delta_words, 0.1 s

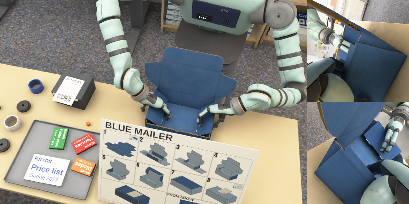R 20 923 548, -2 100 -5, 96 0 -26, 79, tips 14 -6 103, 17 82 106, 3 90 105. L 209 902 486, -31 87 -39, 94 23 -25, 32, tips 12 -21 103, 16 -67 105, 2 -65 105. Base. Camera 1717, 1 84 54, 100 -2 0

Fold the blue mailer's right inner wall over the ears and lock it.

R left 2 down 10 tipaway 1 tipleft 2 close 15t500500500i501494502m500500501 L right 4 down 10 near 6 tipnear 1 tipright 3 close 15t506466485i501528493m501515496 B500500500
